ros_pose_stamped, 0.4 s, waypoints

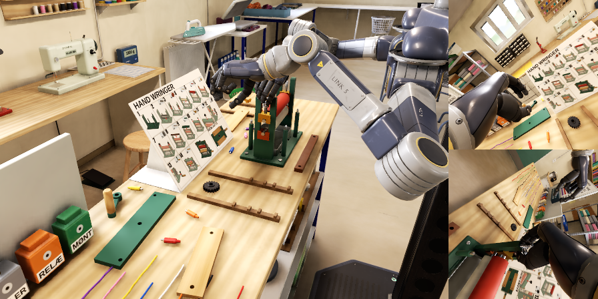R 464 81 227, 37 1 -93, -1 100 1, 13, tips 14 33 124, 21 61 125, 4 63 125, -13 58 122, -27 59 109. L 489 357 314, 43 0 -90, -90 0 -43, 24, tips 15 -27 124, 23 -66 125, 6 -67 125, -10 -40 66, -21 -39 60. Base. Camera 158 1096 600, 37 -81 -47, -91 -41 0
right_pose: {position: {x: 0.4637, y: 0.0809, z: 0.2272}, orientation: {x: -0.003, y: 0.982, z: 0.005, w: 0.186}}
right_gripper: {position: 0.0134}
right_thumb: {thumb_x: 0.0143, thumb_y: 0.0335, thumb_z: 0.1238}
right_index: {index_x: 0.0207, index_y: 0.0611, index_z: 0.1252}
right_middle: {middle_x: 0.0037, middle_y: 0.0626, middle_z: 0.1255}
right_ring: {ring_x: -0.0128, ring_y: 0.0583, ring_z: 0.1219}
right_little: {little_x: -0.0271, little_y: 0.0591, little_z: 0.1093}
left_pose: {position: {x: 0.4891, y: 0.3566, z: 0.3137}, orientation: {x: -0.689, y: 0.691, z: -0.153, w: 0.156}}
left_gripper: {position: 0.0245}
left_thumb: {thumb_x: 0.0151, thumb_y: -0.0271, thumb_z: 0.1243}
left_index: {index_x: 0.0233, index_y: -0.0662, index_z: 0.1252}
left_middle: {middle_x: 0.0058, middle_y: -0.0669, middle_z: 0.1253}
left_ring: {ring_x: -0.0096, ring_y: -0.0400, ring_z: 0.0660}
left_little: {little_x: -0.0211, little_y: -0.0390, little_z: 0.0596}
base: {forward: 0.0000, left: 0.0000, turn_left: 0.000}

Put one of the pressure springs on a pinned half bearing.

right_pose: {position: {x: 0.4649, y: 0.0787, z: 0.2034}, orientation: {x: -0.002, y: 0.983, z: 0.001, w: 0.182}}
right_gripper: {position: 0.0000}
right_thumb: {thumb_x: 0.0149, thumb_y: 0.0437, thumb_z: 0.1207}
right_index: {index_x: 0.0202, index_y: 0.0551, index_z: 0.1232}
right_middle: {middle_x: 0.0041, middle_y: 0.0573, middle_z: 0.1235}
right_ring: {ring_x: -0.0119, ring_y: 0.0540, ring_z: 0.1208}
right_little: {little_x: -0.0270, little_y: 0.0591, little_z: 0.1093}
left_pose: {position: {x: 0.4901, y: 0.3561, z: 0.3131}, orientation: {x: -0.689, y: 0.691, z: -0.153, w: 0.156}}
left_gripper: {position: 0.0248}
left_thumb: {thumb_x: 0.0151, thumb_y: -0.0268, thumb_z: 0.1242}
left_index: {index_x: 0.0233, index_y: -0.0668, index_z: 0.1253}
left_ring: {ring_x: -0.0097, ring_y: -0.0406, ring_z: 0.0652}
left_little: {little_x: -0.0209, little_y: -0.0390, little_z: 0.0596}
base: {forward: 0.0003, left: -0.0004, turn_left: 0.000}
